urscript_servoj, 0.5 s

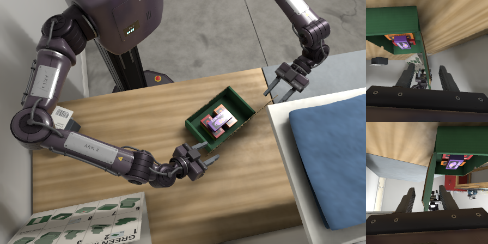R joints 98 53 -114 86 -16 41 60, 607 -122 181, 19 85 -49, -98 13 -16, 50. L joints 93 42 -107 56 -45 66 28, 634 186 181, 0 -87 -50, 98 -9 16, 51. Torso joints 753. Base. Camera 681 -332 1054, -23 24 -94, 71 71 1
servoj([1.7085, 0.9282, -1.9966, 1.5083, -0.2822, 0.7102, 1.0474]) # right
rq_move(140) # right
servoj([1.6227, 0.7284, -1.8650, 0.9783, -0.7824, 1.1471, 0.4928]) # left
rq_move(138) # left
set_torso([0.753])
set_base([0.000, 0.000, 0.0000])

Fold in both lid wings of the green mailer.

servoj([1.6660, 1.0955, -1.9584, 1.7795, -0.2241, 0.4089, 1.1427]) # right
rq_move(252) # right
servoj([1.4520, 1.0162, -1.5963, 1.3804, -0.6763, 0.8156, 0.7149]) # left
rq_move(253) # left
set_torso([0.754])
set_base([0.000, 0.000, -0.0004])
